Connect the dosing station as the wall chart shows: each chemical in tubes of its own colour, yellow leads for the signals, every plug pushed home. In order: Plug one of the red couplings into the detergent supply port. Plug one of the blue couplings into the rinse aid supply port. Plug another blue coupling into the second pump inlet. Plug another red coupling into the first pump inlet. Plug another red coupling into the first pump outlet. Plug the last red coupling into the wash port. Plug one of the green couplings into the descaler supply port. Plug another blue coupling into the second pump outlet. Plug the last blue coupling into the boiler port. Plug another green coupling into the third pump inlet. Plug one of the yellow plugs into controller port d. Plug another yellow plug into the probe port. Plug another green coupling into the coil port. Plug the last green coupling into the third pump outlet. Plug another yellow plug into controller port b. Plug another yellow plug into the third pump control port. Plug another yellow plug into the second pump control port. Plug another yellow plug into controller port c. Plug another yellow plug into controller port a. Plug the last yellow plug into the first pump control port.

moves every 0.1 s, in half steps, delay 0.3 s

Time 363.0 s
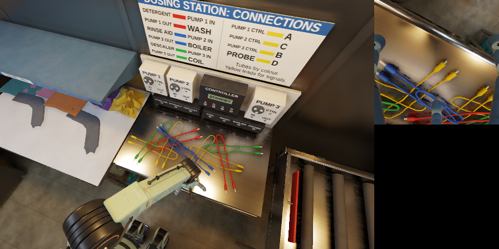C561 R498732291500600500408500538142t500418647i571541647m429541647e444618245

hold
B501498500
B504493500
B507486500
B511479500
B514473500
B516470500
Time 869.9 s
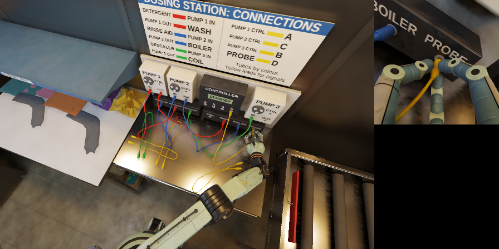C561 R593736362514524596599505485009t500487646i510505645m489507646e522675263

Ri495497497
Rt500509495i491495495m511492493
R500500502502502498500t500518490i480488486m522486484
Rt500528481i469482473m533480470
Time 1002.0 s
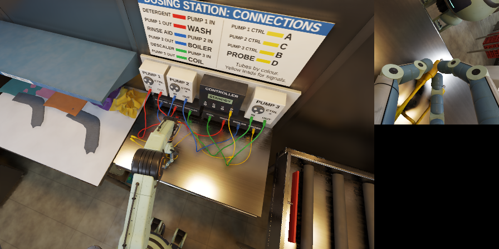C561 R460747317479561423406465498011t500485647i509505644m487508647e463658295

hold
R500504500498500500500i497498498m499499500
R500502500
Ri495497497
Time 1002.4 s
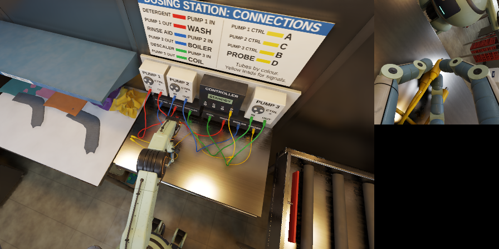C561 R460748318477549416408461503013t500485647i511507645m487509646e464669299

hold
Rt500502499i499500500m502498499
Rt500505498i496498499m506496497
Rt500506497i494497497m508495496
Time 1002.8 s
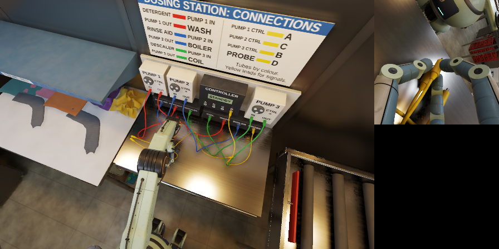C561 R460748318477548416408461503014t500485646i512506645m487509646e464670299

hold
Ri493496496
Rm504496498
hold
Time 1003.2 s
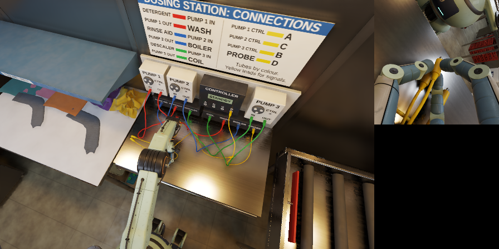C561 R460748318477548416408461503010t500487645i512507646m489507645e464670299

Ri493496497
hold
hold
R498492500
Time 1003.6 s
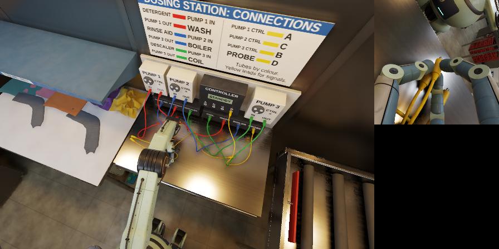C561 R460748318477548416408461503010t500488645i512506645m490507645e464670299

R496482496502500500500
R495468494504500498500t500503499i495497497m504498498
R493456491504502498500t500502500i497498498m503499499
R489436489504506496500
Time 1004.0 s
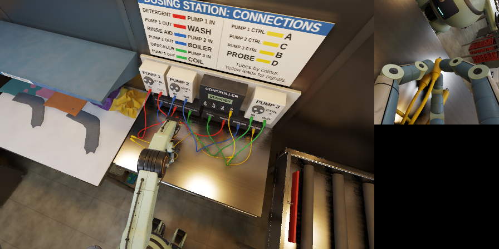C561 R460748318477548416408461503009t500487645i511506645m489507645e464669299

R487420487503512494500t500503499i497497498
R487420489501522494500i496497498
R491432493501532494500t500504498i495496497m504498498
R490440495499536494500t500505498i494496497m505498498
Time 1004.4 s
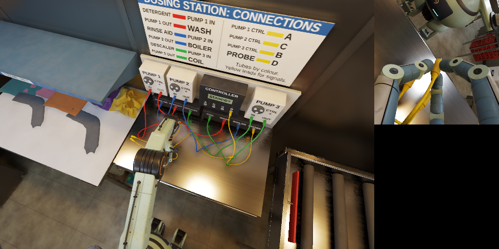C561 R459738316476551418407463504010t500487646i511506645m489507646e463658295

R490446495498538496500m506498497
R490448495498538496500t500504498i495496497m504498498
R493446493496536496500t500503498m503498498
R492446495496536498500t500502499i497497498m502499499
